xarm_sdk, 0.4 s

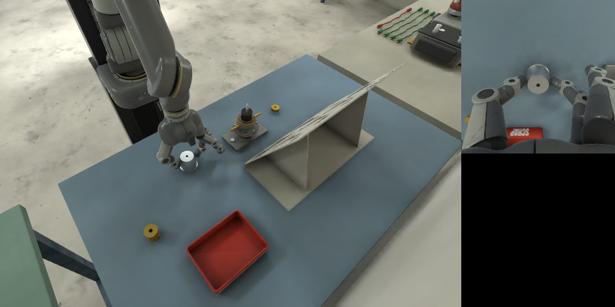R 455 -20 43, 0 0 -100, 0 100 0, 46, tips 0 -35 176, 30 97 176, 0 33 178, -30 97 176. Camera 878 -164 631, -49 35 -80, 57 82 1
arm.set_servo_cartesian([455.1, -19.6, 43.2, -180.0, -0.1, -179.9])
arm.set_gripper_position(255)
arm.move_thumb(0.0, -35.5, 175.6)
arm.move_index(30.3, 97.3, 175.7)
arm.move_middle(0.0, 33.5, 177.9)
arm.move_ring(-30.3, 97.4, 175.6)

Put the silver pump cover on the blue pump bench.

arm.set_servo_cartesian([455.3, -19.7, 40.6, -180.0, -0.1, -179.9])
arm.set_gripper_position(206)
arm.move_thumb(0.0, -34.4, 175.5)
arm.move_index(30.3, 97.6, 175.6)
arm.move_middle(0.0, 31.0, 177.3)
arm.move_ring(-30.3, 97.7, 175.5)
